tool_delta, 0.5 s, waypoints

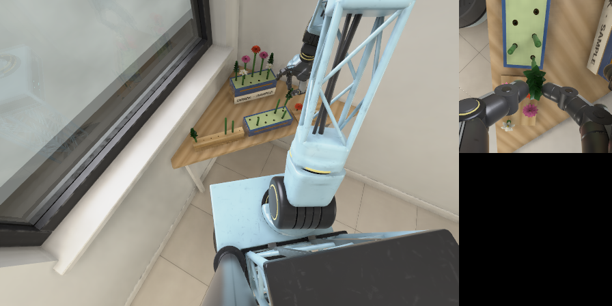R 304 668 659, -1 100 4, -34 -4 94, 15, tips 0 -21 175, 30 93 177, 0 18 177, -30 93 177. Camera 1667, 0 90 43, 100 0 0

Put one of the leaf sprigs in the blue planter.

R497498513500500500485t500513495i500501499m500481492r500501499
